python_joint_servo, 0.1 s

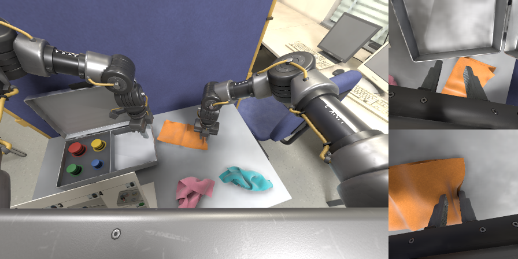R joints 85 3 -121 82 -55 -1 0, 510 -53 14, 1 5 -100, -18 -98 -5, 21. L joints 101 27 -119 112 -64 -1 80, 472 205 132, 0 1 -100, 100 -5 0, 40. Torso joints 785. Base. Head 0 56. Camera 120 -1 669, 56 0 -83, 0 -100 0
right.servo_j([1.486, 0.058, -2.117, 1.436, -0.964, -0.012, 0.004])
right.gripper.move(0.021)
left.servo_j([1.755, 0.468, -2.083, 1.960, -1.118, -0.009, 1.397])
left.gripper.move(0.040)
torso.move(0.785)
base.move(0.000, 0.000, 0.000)
head.move(-0.002, 0.981)

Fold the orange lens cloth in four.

right.servo_j([1.475, 0.061, -2.115, 1.428, -0.948, -0.014, -0.004])
left.servo_j([1.755, 0.468, -2.083, 1.957, -1.118, -0.006, 1.394])
